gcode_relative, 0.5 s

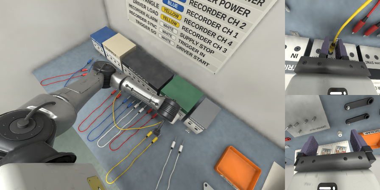R 356 -446 957, 0 0 -100, 0 100 0, 94. L 443 129 872, 26 3 -97, -9 100 0, 21. Base. Head 50 62. Camera 202 49 1511, 30 36 -88, 77 -64 0

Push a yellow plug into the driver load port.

T2 G91 G1 X-1.2 Y0.3 Z-3.2 A0.4 B-6.3 C-0.1 S21.5
